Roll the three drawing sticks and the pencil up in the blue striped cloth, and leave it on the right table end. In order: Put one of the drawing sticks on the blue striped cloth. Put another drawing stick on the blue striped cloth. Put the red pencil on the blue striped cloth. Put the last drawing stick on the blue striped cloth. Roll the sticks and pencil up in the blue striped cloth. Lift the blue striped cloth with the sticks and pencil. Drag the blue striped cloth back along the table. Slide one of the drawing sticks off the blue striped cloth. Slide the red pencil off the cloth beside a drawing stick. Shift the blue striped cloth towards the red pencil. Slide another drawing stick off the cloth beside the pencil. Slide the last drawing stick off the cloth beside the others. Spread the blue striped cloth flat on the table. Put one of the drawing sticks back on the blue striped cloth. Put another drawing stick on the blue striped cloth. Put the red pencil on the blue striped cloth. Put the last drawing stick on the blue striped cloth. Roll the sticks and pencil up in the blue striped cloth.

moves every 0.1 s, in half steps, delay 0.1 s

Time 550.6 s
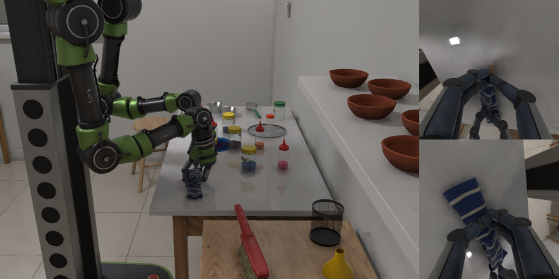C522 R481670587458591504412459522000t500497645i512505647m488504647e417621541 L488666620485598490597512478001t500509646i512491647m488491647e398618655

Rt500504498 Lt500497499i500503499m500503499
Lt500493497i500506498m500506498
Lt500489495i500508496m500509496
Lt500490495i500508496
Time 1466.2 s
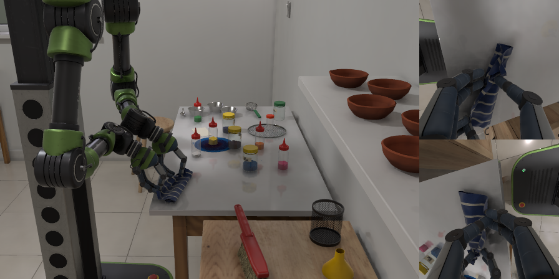C522 R454669576535594500407535512000t500498643i512503645m488504645e406610493 L467667603530595500595470489018t500518646i512483647m488483647e409612687

L508490506499500521500t500507500i500492500m500492500
L509492505499502521500t500503500i500496500m500496500
L512496505499504521500t500506500i500494500m500494500
L515496506499504521500t500503500i500497500m500497500
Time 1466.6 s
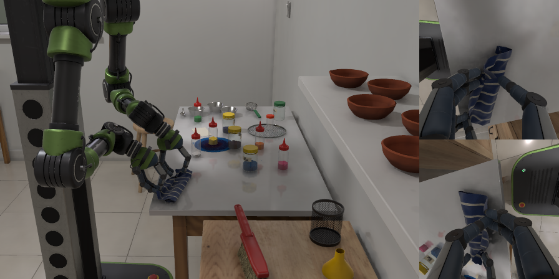C522 R454669576535594500407535512000t500498643i512503645m488504645e406610493 L468666604517599500598483488031t500525646i512476647m488476647e403613684

L515498506501504520500t500505500i500495500m500495500
L515496506501504520500
L515498506501504520500t500505500i500495500m500496500
L515498506499504521500m500497500
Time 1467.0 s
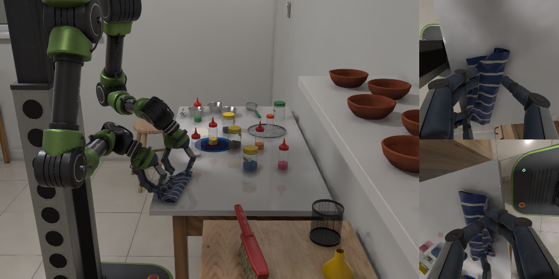C522 R454669576535594500407535512000t500498643i512503645m488504645e406610493 L471666605504600500599496485041t500530646i512472647m488471647e399614677

L512498505500504518500t500503500i500497500m500497500
L508498504500504513500
L504498502501502507500
L501498502
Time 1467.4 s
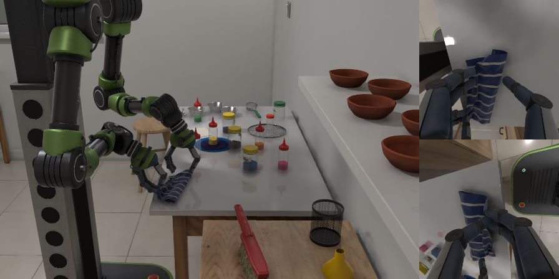C522 R454669576535594500407535512000t500498643i512503645m488504645e406610493 L473665606494600500598506483047t500533646i512468647m488468647e398616671

hold
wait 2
R498500501500500503500t500505497i500496498m500494497
Rt500499500i500501500m500500499 Lt500499500m500501500
R498500501500500503500t500492502i500506501m500506501 L499500498
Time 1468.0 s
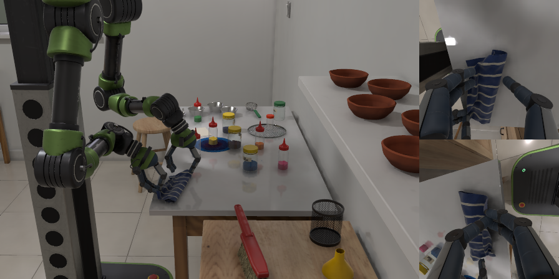C522 R454670576535594500407534512000t500498643i512503645m488504645e406610494 L473665606493600500598507483048t500533646i512468647m488468647e399616670

R498498501500500503500t500490503i500508502m500508502 Li500501500
R496498501501500504500 L497502500
R496498501499500506500m500504501 L497500500500502500500t500499500m500501500
R496498501501500507500 L494500499t500496499i500503499m500504499
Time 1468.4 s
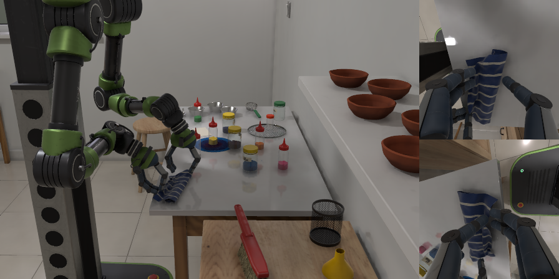C522 R453669576533595500406532512005t500489645i512510646m488510647e406610494 L473665606493600500598507483046t500532646i512469647m488469647e399616670

R496498501499500508500 L496498498499502498500t500498500i500502500m500502500
R496498501499500508500 L496500501t500497500i500503500m500503500
R496500501499500508500 L497500500499502498500t500499500m500501500
R498500501501500507500 L497500500t500497500i500502500m500503500
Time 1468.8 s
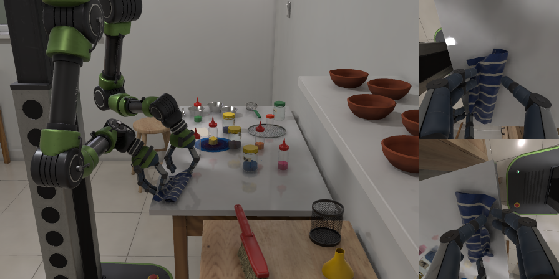C522 R453669576528596500405528512008t500487646i512512647m488512647e404610494 L472665605494600500598506482041t500530645i512471646m488471647e399616670

R498500501501500507500 L496498498502502499500t500499500i500501500m500501500
R497498500499500508500 L496498498502502499500
R496498501499500508500
R496498501499500508500 L497498500499502498500i500501500
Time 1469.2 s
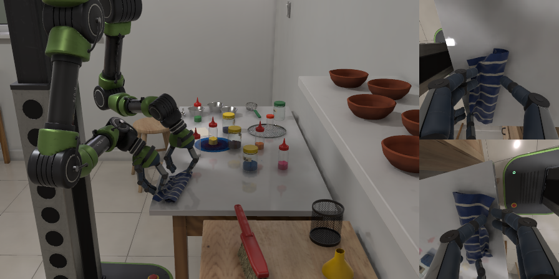C522 R452669576523597500403523512008t500487646i512512647m488512647e402610495 L472665605494600500598505481038t500528645i512472646m488473646e399616671

R497498503499500508500 L497498500499502498500i500500501
R496498501499500508500 Lt500497500i500502500m500503500
R496498501501500507500 L496498498500502500500t500498500i500503500m500502500
R496500501501500507500 L496498498500502500500t500497499i500503499m500503499
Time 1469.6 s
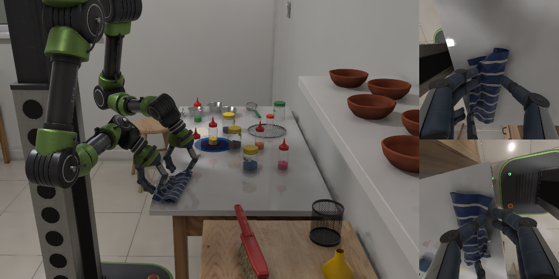C522 R451669576518598500402518511008t500487646i512512647m488512647e400611496 L471665605495600500598505480037t500527645i512473647m488473646e398616672

R496500501499500508500t500499500i500501500m500501500 L496498498499502498500t500499500i500502500m500501500
R497500503499500508500 L497500500500502497500t500497500i500502500m500502500
R497498503499500508500 L497500500t500499501
R497498500500500510500 L497500500t500497500i500503500m500502500
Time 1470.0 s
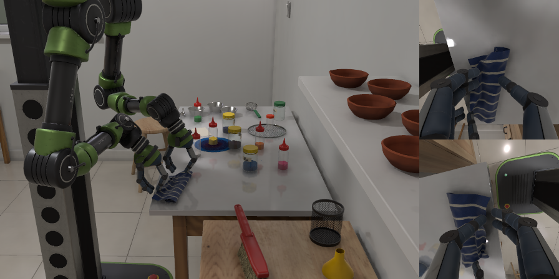C522 R451669577514599500402514511009t500487646i512512647m488512647e399611497 L471665605496600500598504479032t500525645i512476647m488476646e398615672

R497498500t500499500i500501500m500501500 L497500500500502500500t500499500i500502500
R496500501501500507500 Lt500497499i500502500m500502500
R496500501499500508500t500499500i500501500 L499500498499502498500t500500501i500500501m500499500
R494498499500500510500 L497498497t500497499i500502499m500502499
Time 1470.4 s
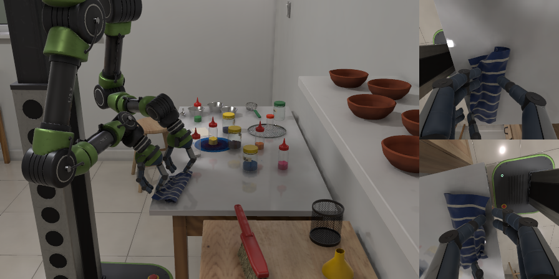C522 R450669577509600500401509511010t500486646i512513647m488513647e397611498 L470665605496600500597504478027t500522645i512478646m488478646e398615673

R496498501500500510500t500499500i500501500m500501500 Lt500500501i500501500m500502500
R496498501499500508500 L496498498t500497499i500503499
R496498501499500508500i500501500 L497498500502502499500t500500501i500501500m500501501
R497494503 L497500500t500498499i500502500
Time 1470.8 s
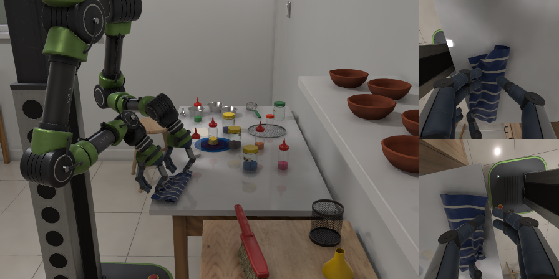C522 R449669577503600500401503511012t500485646i512514647m488514647e396612500 L470665604497600499597503477024t500521645i512479646m488479646e398615673

R500490503501500507500 L497500500t500495498i500504499m500503499
R501486504 Lt500498500i500501500m500501500
R503484503499500506500 L497500500499500498500t500497499i500502499m500503499
R505486503 L496500498t500501501i500500501m500501500
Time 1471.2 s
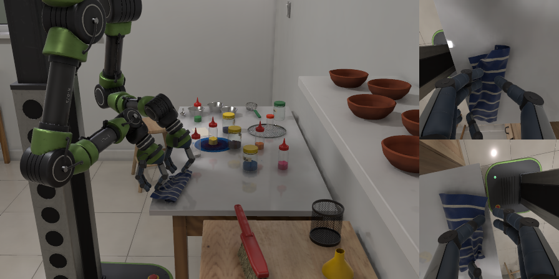C522 R449667577499600500401499511013t500485646i512514647m488514647e395612502 L470665604497600500597503476018t500517644i512482646m488481646e399615674

R511488504500502503500 Lt500497499i500503499m500503499
R515492506501504502500 Lt500501501i500499501m500500501
R518494509500506500500 L499500498t500497499i500502499m500503499
R519496508 Lt500501501i500499501m500499501
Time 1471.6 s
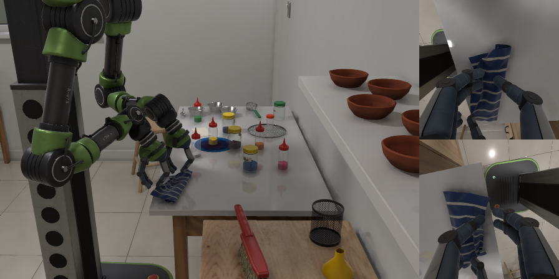C522 R451665578497600500401497512013t500485646i512514647m488514647e394613504 L469665604498600500597502476016t500516644i512483646m488483646e399615674

R519498508499506498500t500501500i500499500m500499500 L499500498500500497500t500497499i500503499m500502499
R521500506 L496500498t500500501i500501501m500501501
R521500506500506497500t500502499m500498499 Lt500498500i500502500m500502500
R521500506500506497500t500501500m500499500 Lt500500501i500501501m500501501
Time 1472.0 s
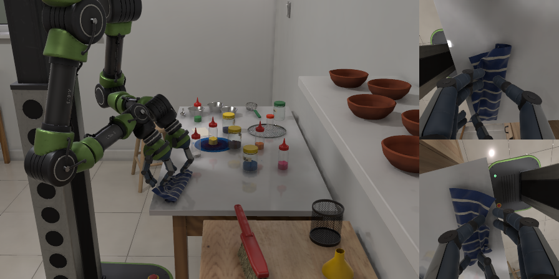C522 R454665579497600500401497516012t500485646i512514647m488514647e395615508 L469665603499600500597501476014t500515644i512484646m488484646e399615675

R521500506500506497500i500499500 L497500500t500498499i500502499m500502499
R519500508499506498500 L496500498t500493497i500505498m500505498
R519500508499506498500 Lt500499500i500501500m500501500
R518498506 Lt500497499i500503499m500503499
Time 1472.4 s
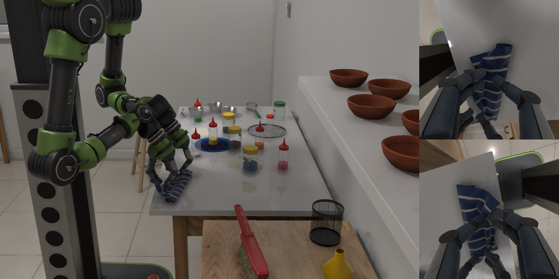C522 R458665580498600500402499519010t500486646i512513647m488513647e396616511 L469665603499600500597501476009t500513644i512486646m488486646e399615675

R518498506502504499500t500501500i500499500m500499500 L499500498t500503502i500498501m500498501
R514498504502504499500 L496500498500500497500t500498500i500502500m500502500
R511498504 Lt500502501i500500501m500500501
R507498502499502498500 L497498500t500498500i500501500m500501500
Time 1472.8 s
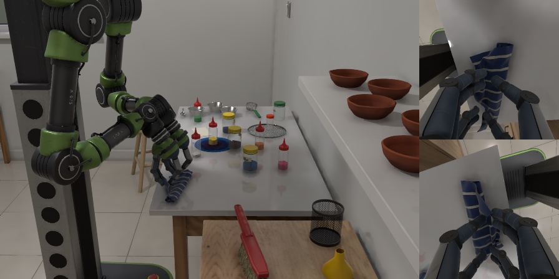C522 R461665581499600500402499522009t500487646i512512647m488512647e396617514 L469665603500600500597500477008t500512644i512487646m488487646e399615675

R505498503499502498500 Lt500502501i500500501m500500501
Lt500498500i500501500m500501500
Lt500502501i500500501m500500501
hold
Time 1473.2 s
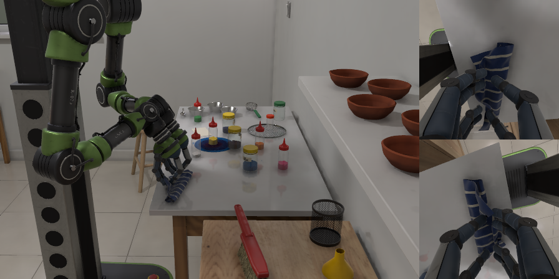C522 R462665582500600499403500523008t500487646i512512647m488512647e397617515 L468665603501600500597499476007t500512645i512488646m488488646e399615676

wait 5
R499500498
L497502500
R496500498 L497502500499500498500
R492500499502500499500t500499500i500501500m500501500 L494502499500500497500t500499500i500501500m500501500
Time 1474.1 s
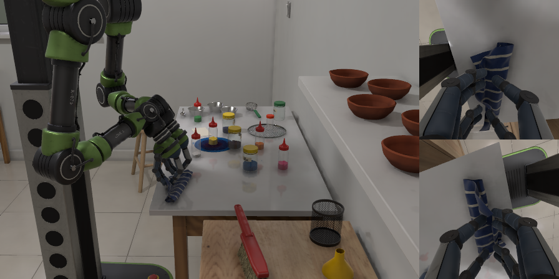C522 R462665582500600499403500523008t500487646i512512647m488512647e397617515 L468665603501600500597499476009t500513646i512488647m488487647e399615676

R489500499500500497500 L494502499501500494500
R486502499500500497500 L492502499501500494500m500502500
R485502497500500497500 L492502499499500493500t500499500
R483502495 L490504500499500493500i500501500
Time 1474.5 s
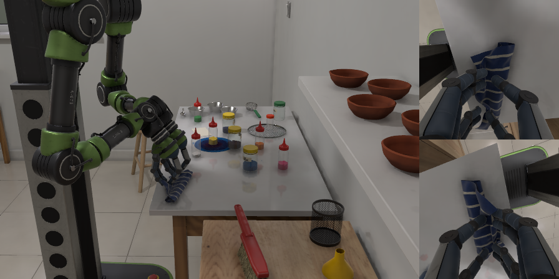C522 R461665582501600500403501523010t500486646i512513647m488513647e397617514 L468665603503600500597497476007t500513646i512489647m488488647e400614678

R485502497500500497500 L490504500499500493500t500499500
R485502497500500497500 L492504499501500494500i500501500m500501500
R486502499500500497500 L492502499501498494500t500499500
R485504497500500497500 L492504499501498494500i500501500
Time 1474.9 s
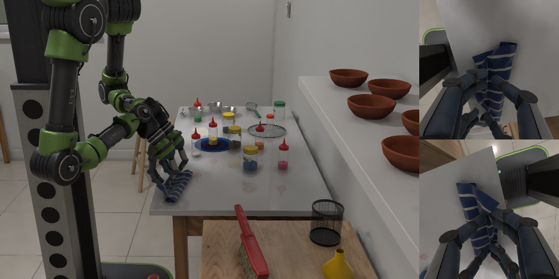C522 R458665581503600500403503523010t500486646i512513647m488513647e397616511 L466666603507600500597493476005t500512646i512489647m488489647e401613681

R485504497t500499500i500501500m500501500 L492504499499500493500t500499500
R486506496500500497500 L492504499499500493500i500502500m500502500
R486506496 L492502499499500493500t500495500i500506500m500506500
R486506499500500497500 L493504501501500492500t500495500
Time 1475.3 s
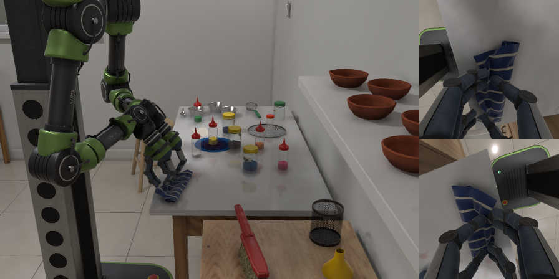C522 R456666581504600500403504523011t500486646i512513647m488513647e397615508 L465667603511599500597489477003t500511646i512490647m488490647e402613683

R486506499 L493504501t500499499i500502499m500502499
R486508499500500497500 L492506499501500494500t500493497i500506497m500506497
R487508497 L492506499499500493500t500486493i500512494m500512494
R487508497 L492508499499500493500t500479489i500517492m500517492
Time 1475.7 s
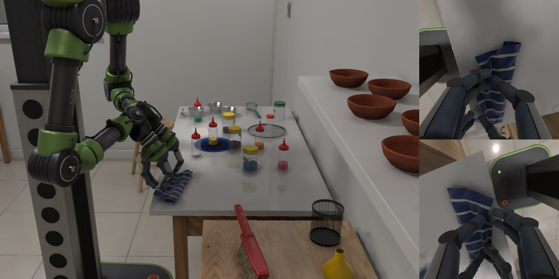C522 R454667580506600500403505523012t500485646i512514647m488514647e398615506 L464668603515599500596485477000t500507645i512495646m488495646e404612686

R490508498 L492508499499500493500t500485492i500513494m500513494
R490510498 L494510499501500494500t500483490i500514493m500515493
R492510499499500498500 L494510499t500483489i500515492m500515492
R492510499 L496512501500500497500
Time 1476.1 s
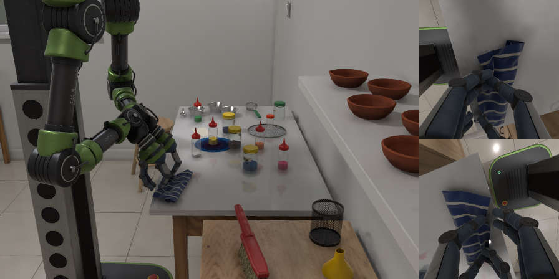C522 R452669580506600500403506523012t500485646i512514647m488514647e399614504 L463669603519598500596481477000t500502643i512498645m488498645e406611688

R493510501 L496512501t500483490
R494508499 L496512501
R496508501 L497510500
R497506500
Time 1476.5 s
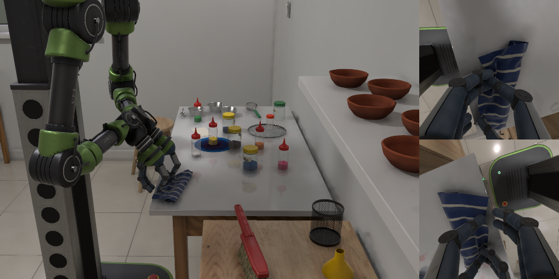C522 R451671580507600500403507523012t500485646i512514647m488514647e400614503 L462671603520598500595480477000t500502643i512499645m488499645e407611688

L499504498
hold
hold
hold
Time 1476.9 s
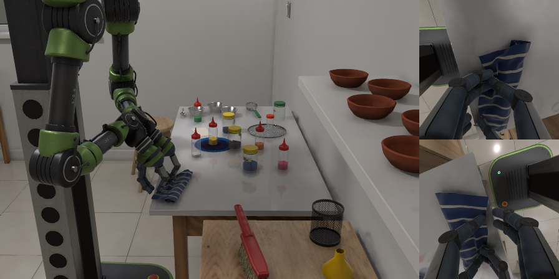C522 R450671580507600500403507523012t500485646i512514647m488514647e400614503 L462672603520598500595480477000t500502643i512499645m488499645e408611688

L500500500
L500502500
hold
L500504500
L500504500
L500504500
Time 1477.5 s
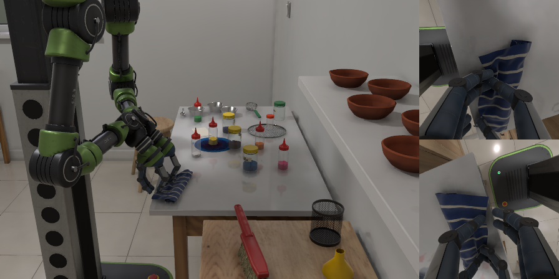C522 R450671580507600500403507523012t500485646i512514647m488514647e400614503 L462673603520598500595480477000t500502643i512499645m488499645e408611688

L500504500
L500504500
L500504500
hold
hold
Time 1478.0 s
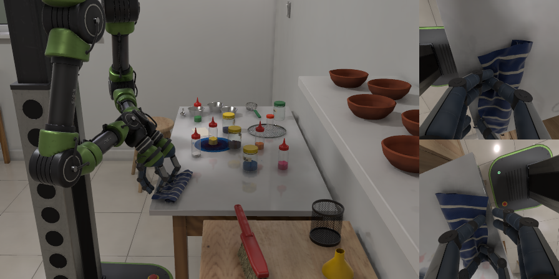C522 R450671580507600500403507523012t500485646i512514647m488514647e400614503 L462673602521598500595480477000t500502643i512499645m488499645e408611688

hold
Rt500499500m500501500 L501504502
R500498497501500502500
R501498494i500501500
R500498490501500504500 L500502500
R500496487499500506500
R500496487501500507500
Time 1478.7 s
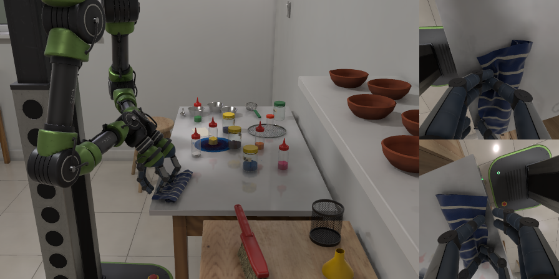C522 R450671579506600500403506523013t500484646i512514647m488514647e399614503 L462673603521598500595480477000t500502643i512499645m488500644e407611688

R503494487501500507500 L500504500
R502494490501500507500
R502494490499500506500
R501496489499500506500 L498502501
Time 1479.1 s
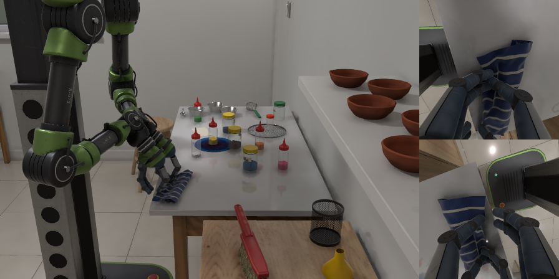C522 R451670577501600501403501523013t500484646i512515647m488515647e396613503 L462673602521598500595480477000t500502643i512499645m488500644e407612688

R501496489499500506500
R502496490499500506500 L498504501
R502496493499500506500 L500504500502500499500
hold
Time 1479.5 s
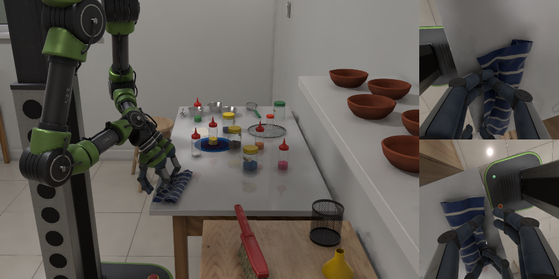C522 R451670575498600501403498523014t500484646i512515647m488515647e394613503 L462673602521598499595480477000t500502643i512499645m488500644e407612688

R498500501500500500500 L500504503
hold
hold
hold
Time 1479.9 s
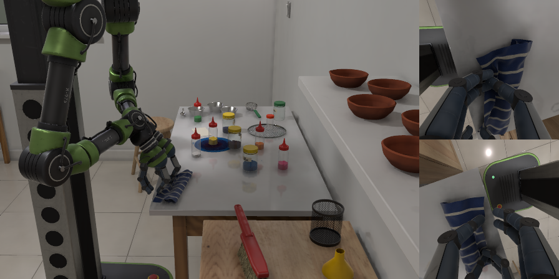C522 R451670575497600501403497523014t500484646i512515647m488515647e393613504 L462673602521598500595479477000t500502643i512499645m488500644e408612688

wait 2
R502500499499502498500t500500499
R500500497499502496500
R500498497
R499498496501500494500
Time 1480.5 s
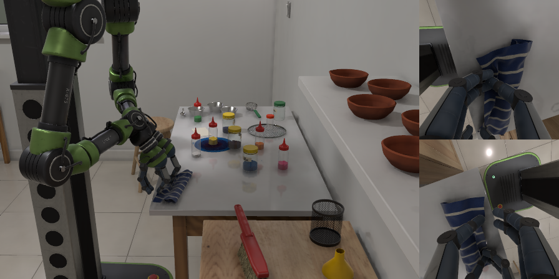C522 R451670575498600500403498524014t500484645i512515647m488515647e394613504 L462673602521598500595479477000t500502643i512499645m488500644e408612688

R499496496501500494500
R498498494499500493500
R499498493499500493500
R499498493499500493500
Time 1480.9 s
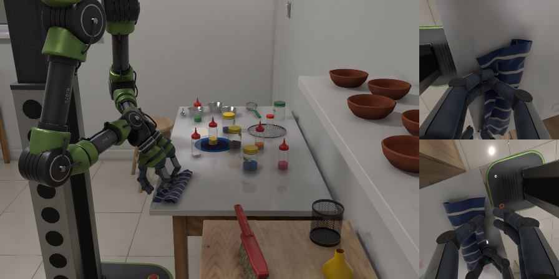C522 R451669575501600500403501524014t500484645i512515647m488515647e394612502 L462673602521598500595479477000t500502643i512499645m488500644e408612688

R499496493499500493500
R498496494499500493500t500500501
R498496494
hold
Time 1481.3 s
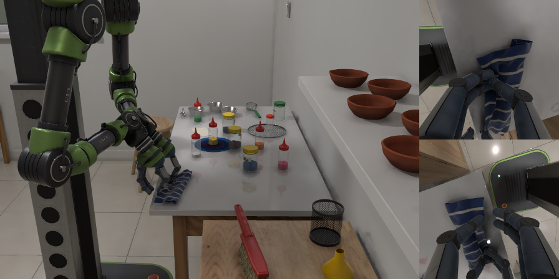C522 R451669574506600500403505523014t500484645i512515647m488515647e395611500 L462673602521598500595479477000t500502643i512499645m488500644e408612688

R499498496499500498500
hold
hold
hold
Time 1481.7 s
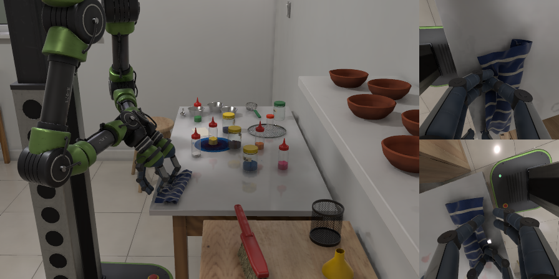C522 R451668573507600500403507523014t500484646i512515647m488515647e395611499 L462673602521598500595479477000t500502643i512499645m488500644e408612688

R499500498500502500500
R499500498501504502500t500501499
R499500498504508502500
R502498499505510503500t500501499
R502498499508514504500
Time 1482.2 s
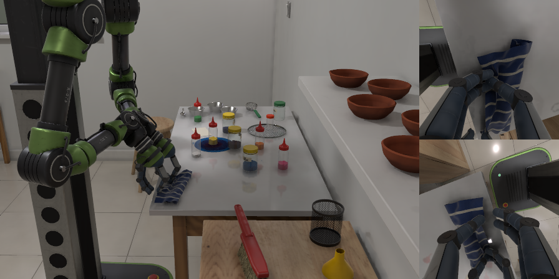C522 R451668573506600501404506526013t500484645i512515647m488515647e395611499 L462673602521598500595479477000t500502643i512499645m488500644e408612688

R504498499512516505500
R504498499514520507500
R504496499514520507500
R504496499514520507500
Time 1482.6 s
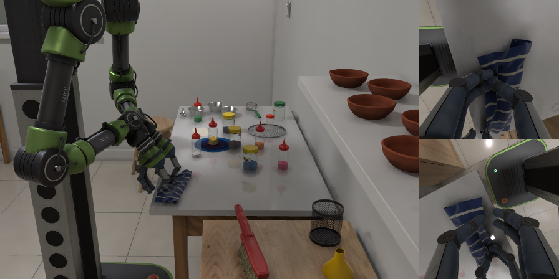C522 R452668574503600508406500535013t500485645i512515647m488515647e392611500 L462673602521598500595479477000t500502643i512499645m488500644e408612688

R504496499512520505500
R504496499514520507500
R504496499514520507500t500499501
R504496499514520507500
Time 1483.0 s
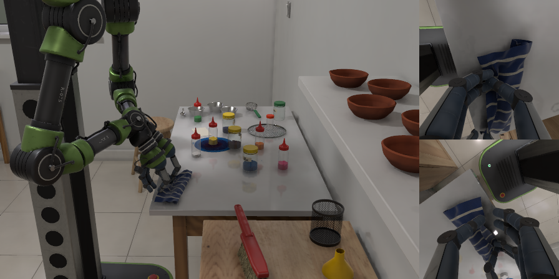C522 R452668574501599515411493546013t500485645i512515647m488515647e389611502 L462673602521598500595479477000t500502643i512499645m488500644e408612688

R504496499515520506500
R503496497515520506500
R503496497515520506500
R504496499515518506500
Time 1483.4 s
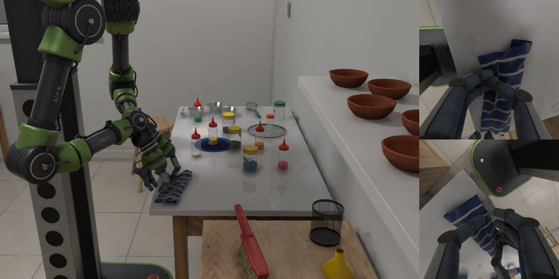C522 R453667574499597524418486555014t500484646i512515647m488515647e385611504 L462673602521598500595479477000t500502643i512499645m488500644e408612688

R506496501515518506500
R506496501515518506500
R504496499515518506500
R504496499515518506500
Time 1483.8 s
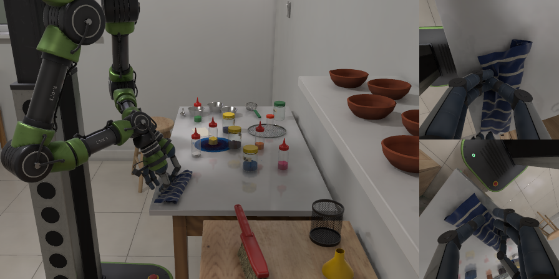C522 R454666574499594533425477562014t500484646i512515647m488515647e381610506 L462673602521598500595479477000t500502643i512499645m488500644e408612688

R503496497512516505500
R504498499511512504500
R503498500508508504500
R503498500506506501500
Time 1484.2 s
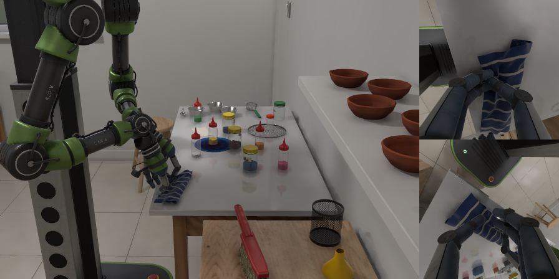C522 R455666574499592540431470566014t500484646i512515647m488515647e377609508 L462673602521598500595479477000t500502643i512499645m488500644e408612688

hold
R500500500
hold
hold
hold
